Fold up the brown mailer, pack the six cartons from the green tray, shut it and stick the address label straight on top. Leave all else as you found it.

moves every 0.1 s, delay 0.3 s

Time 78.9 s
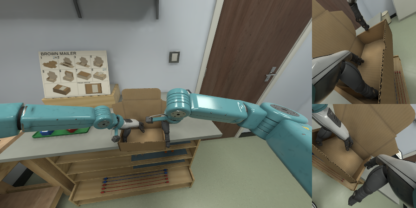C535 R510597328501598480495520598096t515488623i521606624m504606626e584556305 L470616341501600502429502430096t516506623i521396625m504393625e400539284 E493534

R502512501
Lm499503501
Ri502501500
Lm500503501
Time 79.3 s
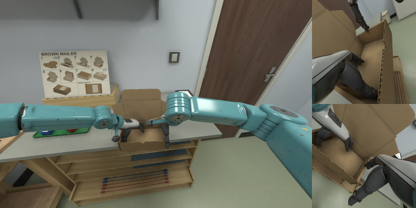C535 R510598328500599484495516599096t515488623i520605624m504606626e584557305 L470616342501600501429502429096t516506623i521396625m504392625e400539285 E493534

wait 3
Ri502501500 Lm500504500
hold
Ri502502499 Lm500504501
hold
Ri502502499 Lm500505501
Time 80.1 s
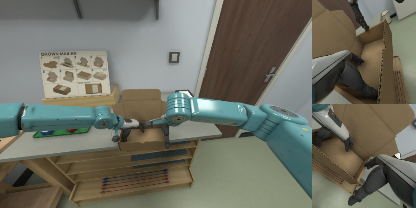C535 R510598328500599485495515599096t515488623i521605624m504606626e584557305 L470616342501600501429502429096t516506623i521396625m504393625e400539285 E493534

Lm500505501
Ri503502500
hold
hold
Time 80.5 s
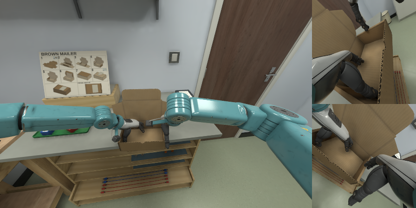C535 R510598328500599485495515599096t515488623i521605624m504606626e584557305 L470616342501600501429502429096t516506623i521396625m504393625e400539285 E493534

Ri502502499 Lm501505502
hold
Lm501506502
Ri502500500 Lt501501499
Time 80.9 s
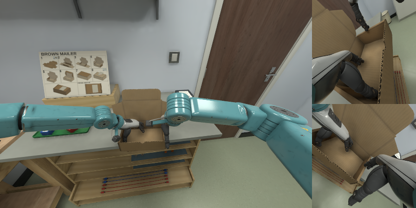C535 R510598328500599485496515599096t515488623i521605624m504606626e584557305 L470616342501600501429502429096t516506623i521396625m504393625e400539285 E493534

Ri502499500
Ri502498501 Lm500506501
Ri501497501
Ri501495501
Ri501494502
Ri501493502 Lt500501500
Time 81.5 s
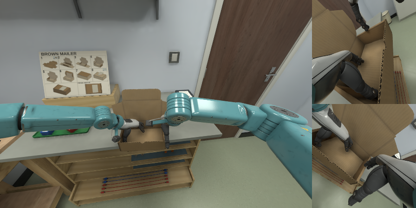C535 R510598328500599485496515599096t515488623i521605624m504606626e584557305 L471616342501600502429502429096t517507622i521396625m504393625e400539285 E493534

Ri501492502
Ri501491502
Ri501491502
Ri500490503
Ri500489503
Ri500488503
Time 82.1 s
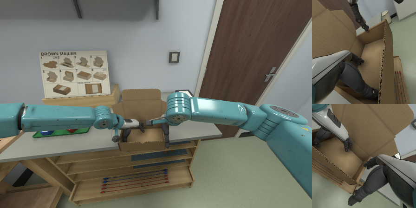C535 R510598329500599485496515599096t515488623i521603625m504606626e584557305 L471616342501600502429502429096t517507622i521396625m504394625e400539284 E493534

Ri500487503
Ri500488502 Lt499501500
hold
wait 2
R501495497 L500501499499502502500
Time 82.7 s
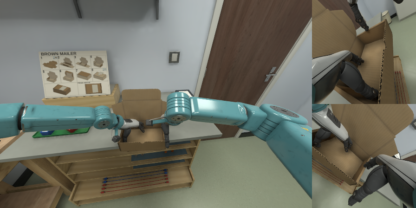C535 R510598329500599485496515599096t515488623i521602625m504606626e584557305 L471616342501600502429502429096t517507623i521396625m504394625e400539284 E493534

R504479497494498498500t500503501i500493502m500497500 L503495501501506503500
R517473498499487501500i500501500m500499500 L507494506508516505500
R534477496504475503500t500510502i500499500m500497500 L509496510514526506500t499504501m500499500
R544482495507469503500t500502501i500505499e562492467 L510499511517531507500t499504500m500496499e505509504
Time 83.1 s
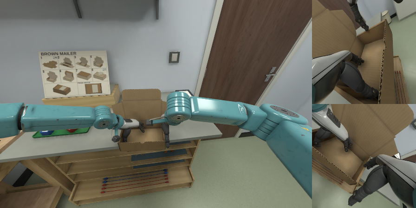C535 R510597328501599483496517599096t515488623i521598626m504606626e584556305 L471616341501600502429502430096t517507623i521396625m504394625e400538284 E493534

R544484495508468503500t500504500i500501499m500496500 L509500513517532507500t499503500m500496499
R543484496509468504500m500496500 L508501513518532507500
R540485496508471504500m500496500 L507501513517530507500
R526490497505482502500t500503501i500499500m500499500 L505501516514524506500m500499500
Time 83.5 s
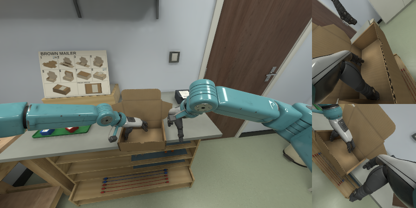C535 R524586326503600490461510592091t515494625i521597626m504603625e606551292 L474613346496597523408505462096t516511623i521396625m504396626e402542285 E493534

R510497500502493501500t500510501i500494501m500497500 L503501519509517504500
Rt499500500i500501500m500498500 L501502522504511502500
Rt500501500i500499500m500499500 L501501523501507500500
Rt500495499i500503499m500499500 L502500523501506500500
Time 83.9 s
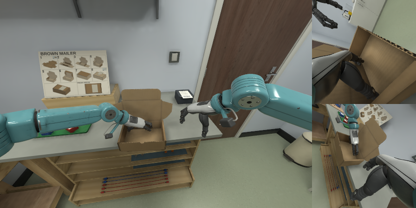C535 R537581325500600501434499575086t515497625i521596626m504599625e619550279 L477613352500591542400501497096t515512623i521396625m504394625e403549286 E493534

R500500500 L501500524501505500500
L501501524500505500500
L501501523500505500500
L501501522501505501500
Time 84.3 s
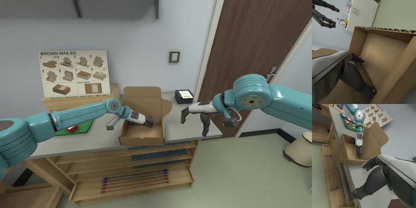C535 R538581325500600501433499574082t515499625i521595626m504598625e619550279 L478613361505589545401500511096t515512623i521396625m504394625e411556289 E493534

L500500521501505501500
L501501514
L501501506500501500500
hold
